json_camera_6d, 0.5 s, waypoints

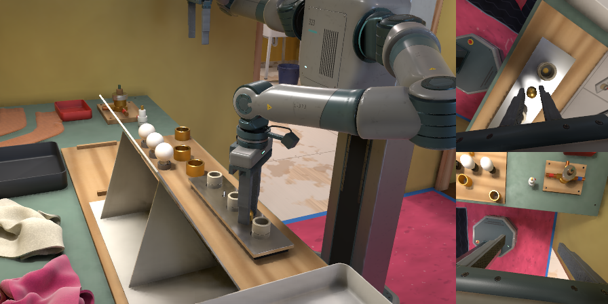R -105 -404 1627, -4 92 39, -39 -37 84, 128. L 43 136 1014, -4 92 39, -41 33 -85, 34. Base. Camera 567, 4 -92 -39
{"right": {"position": [-0.105, -0.404, 1.627], "rotation": [-0.920, 0.116, -0.375, -0.390, -0.372, 0.842], "gripper": 0.128}, "left": {"position": [0.043, 0.136, 1.014], "rotation": [0.910, 0.196, -0.365, -0.412, 0.335, -0.848], "gripper": 0.034}, "base": [0.000, 0.000, 0.000]}

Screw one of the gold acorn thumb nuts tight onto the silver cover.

{"right": {"position": [-0.105, -0.404, 1.627], "rotation": [-0.920, 0.116, -0.375, -0.390, -0.373, 0.842], "gripper": 0.128}, "left": {"position": [0.043, 0.136, 1.014], "rotation": [0.713, -0.244, 0.657, 0.700, 0.301, -0.647], "gripper": 0.034}, "base": [0.000, 0.000, 0.000]}
